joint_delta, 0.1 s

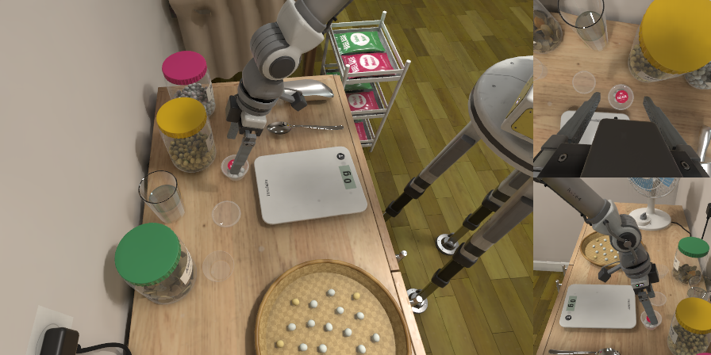R joints -42 59 8 78 -15 25 11, 477 488 83, 23 25 -94, 73 -68 0, 80. Torso joints 357. Camera 160 756 629, 35 -40 -85, -77 -64 -1

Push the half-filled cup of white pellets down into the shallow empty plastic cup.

R499505499498500497501500
